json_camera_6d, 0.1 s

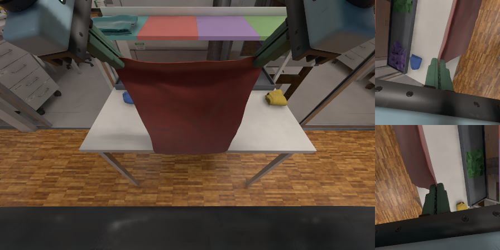R 135 -122 246, -20 14 97, 0 -99 14, 2. L -133 -121 249, 21 14 97, 0 99 -14, 2. Base. Head 0 52. Camera 1346, 0 -62 -78
{"right": {"position": [0.135, -0.122, 0.246], "rotation": [-0.979, -0.030, -0.200, 0.001, -0.990, 0.142], "gripper": 0.002}, "left": {"position": [-0.133, -0.121, 0.249], "rotation": [0.977, -0.033, -0.210, 0.003, 0.990, -0.143], "gripper": 0.002}, "base": [0.000, 0.000, 0.000], "head": [-0.001, 0.899]}

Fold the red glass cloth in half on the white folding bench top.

{"right": {"position": [0.135, -0.112, 0.257], "rotation": [-0.979, -0.037, -0.201, 0.002, -0.985, 0.170], "gripper": 0.000}, "left": {"position": [-0.133, -0.111, 0.259], "rotation": [0.978, -0.036, -0.205, 0.001, 0.986, -0.168], "gripper": 0.000}, "base": [0.000, 0.000, 0.000], "head": [-0.001, 0.898]}
